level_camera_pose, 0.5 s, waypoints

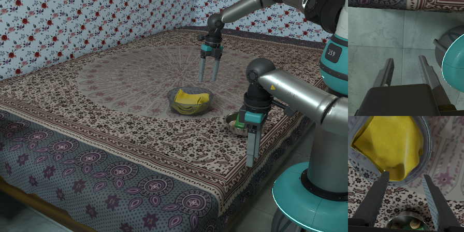R 138 557 1495, -12 99 -7, 87 14 48, 54. L 203 529 846, 1 100 0, 44 0 90, 40. Camera 689, 0 44 90, 100 0 0
R534639624488599493587514548054 L551632461501600500544500590040

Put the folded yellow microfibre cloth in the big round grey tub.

R546622615499600500588501548071
